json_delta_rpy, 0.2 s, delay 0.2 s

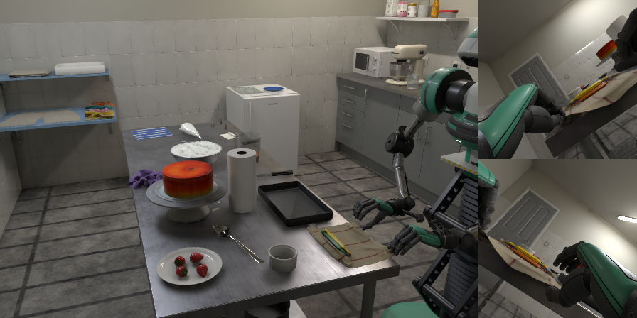R 445 -75 862, 86 10 -50, 49 6 87, 41, tips 15 19 124, 21 75 125, 4 75 125, -12 76 122, -28 76 109. L 459 110 864, 80 -16 -58, -57 11 -82, 0, tips 14 -45 124, 21 -51 126, 3 -50 126, -12 -47 122, -28 -49 109. Base. Camera 1301 1046 1594, -31 -89 -34, -94 33 -1

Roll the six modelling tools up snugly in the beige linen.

{"right": {"position": {"x": 7.1, "y": 0.6, "z": -2.0}, "grip": 0.29, "thumb": {"thumb_x": 0.5, "thumb_y": 11.9, "thumb_z": -2.0}, "index": {"index_x": -1.0, "index_y": -6.2, "index_z": -0.7}, "middle": {"middle_x": 0.0, "middle_y": -2.0, "middle_z": -1.0}, "ring": {"ring_x": 0.0, "ring_y": -2.3, "ring_z": 0.1}}}
